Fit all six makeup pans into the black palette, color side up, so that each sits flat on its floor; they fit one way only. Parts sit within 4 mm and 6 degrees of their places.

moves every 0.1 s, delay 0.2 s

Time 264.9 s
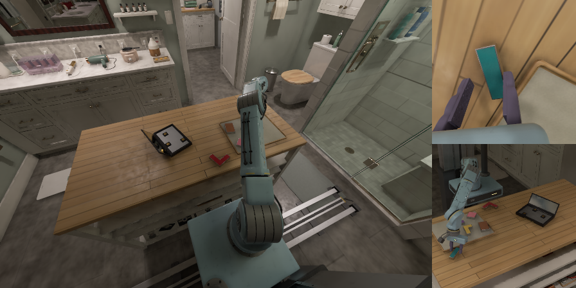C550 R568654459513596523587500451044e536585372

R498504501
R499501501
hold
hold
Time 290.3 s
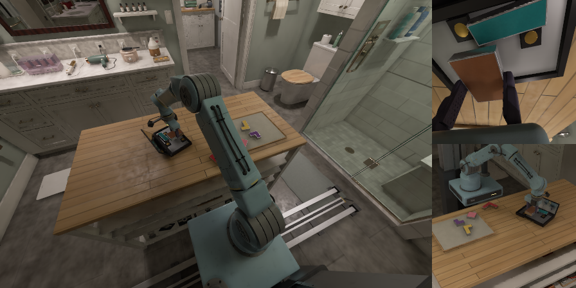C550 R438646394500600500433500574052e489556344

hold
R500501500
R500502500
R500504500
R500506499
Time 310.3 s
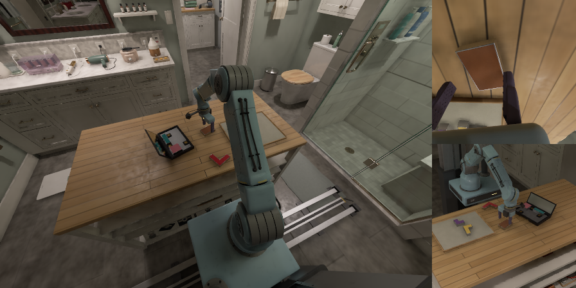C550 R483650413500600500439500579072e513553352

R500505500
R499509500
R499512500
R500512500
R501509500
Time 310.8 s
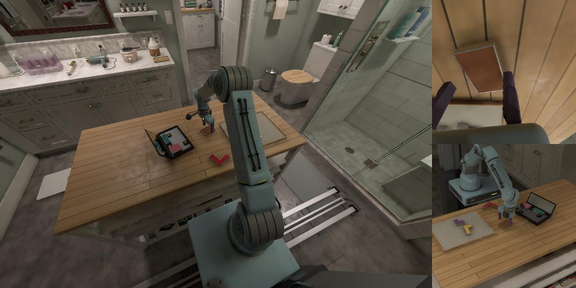C550 R483652413500600500439500579072e513554353

R501506499500499500486
R501503498
hold
R500500499
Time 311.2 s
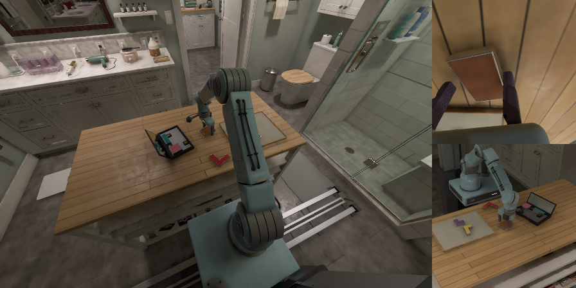C550 R483656413500600500439500579071e513556354

R500500499500501500460
R500500500500501500460
R500500500500500500460
R500500500500500500490
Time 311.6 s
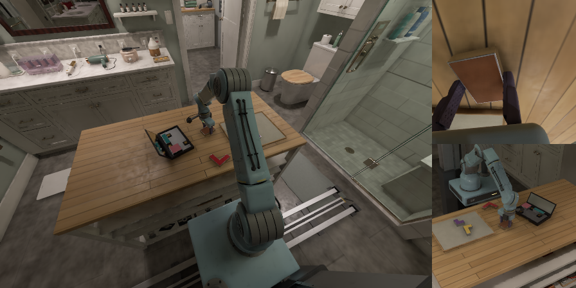C550 R483656413500600500439500579053e513556354

R500499500500500500490
R500495500500500500490
R500490500
R500482500
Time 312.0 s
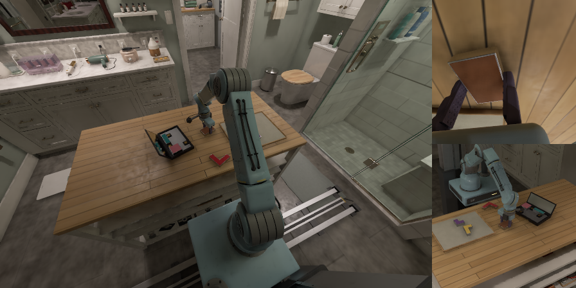C550 R483656413500600500439500579052e512556354

R501477500
R501484500
hold
hold
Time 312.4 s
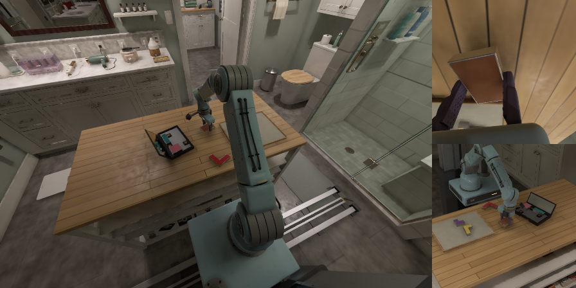C550 R483649413500600500439500579052e513553352

R500500500
R498499499
R488498494
R475496487
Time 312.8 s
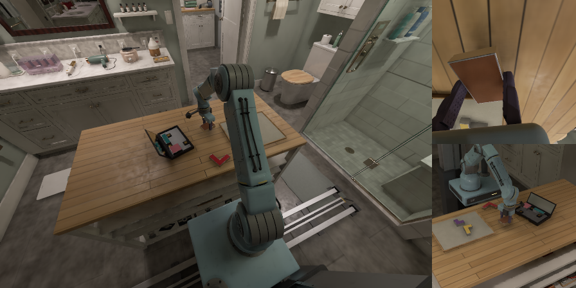C550 R483648413500600500439500579052e513552351

R463495480e483496491
R456495476499501500500
R453495475
R452495475500501500500
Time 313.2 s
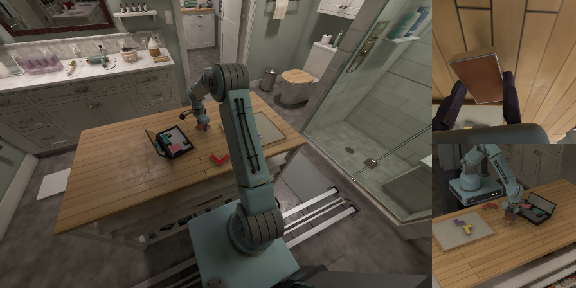C550 R474646407500600500439500579052e509551348

R455497476501502500500
R460499478
R469502483
R477505488
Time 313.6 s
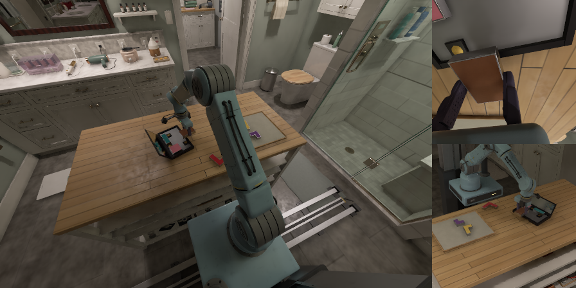C550 R453644396500600500441500581052e497550343

R487505493
R495503497
R499501499
hold
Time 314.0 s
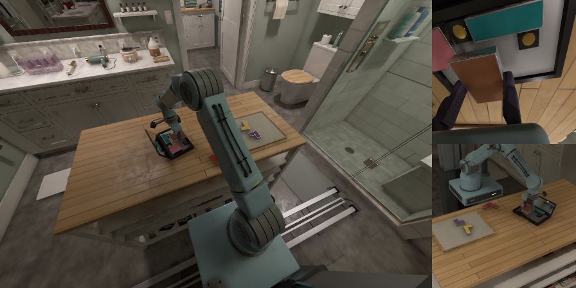C550 R443646391500600500441500581052e491551340

hold
hold
hold
hold
R500500500
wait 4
R500501500
R500503500500500499500
R500505500
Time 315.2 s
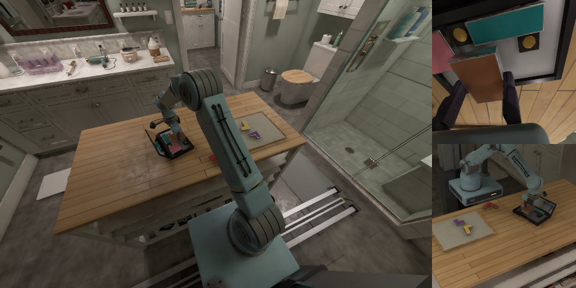C550 R442646390500600500441500581052e490551341

R500506500
R500507500
R499506499
R499506498
